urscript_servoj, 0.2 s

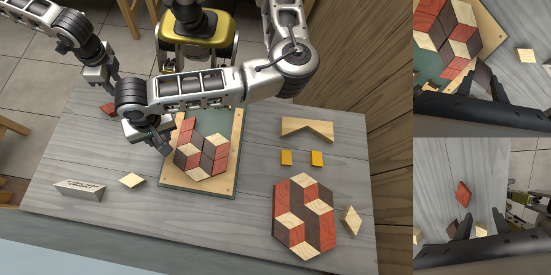R joints 108 55 -110 137 -87 79 -20, 299 -179 91, 0 0 -100, -99 -17 0, 44. L joints 91 14 -90 86 -89 90 -77, 451 3 102, 0 -1 -100, 51 -86 1, 37. Torso joints 412. Base. Camera 621 176 641, -34 -8 -94, -17 98 -2
servoj([1.8778, 0.9554, -1.9271, 2.3904, -1.5263, 1.3715, -0.3438]) # right
rq_move(152) # right
servoj([1.5879, 0.2382, -1.5758, 1.5011, -1.5563, 1.5625, -1.3437]) # left
rq_move(168) # left
set_torso([0.412])
set_base([0.000, 0.000, 0.0000])

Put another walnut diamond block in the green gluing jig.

servoj([1.8780, 0.9543, -1.9270, 2.3905, -1.5264, 1.3722, -0.3426]) # right
servoj([1.5882, 0.4534, -1.5712, 1.7605, -1.5509, 1.5728, -1.4972]) # left
rq_move(191) # left
set_base([0.000, 0.000, 0.0003])
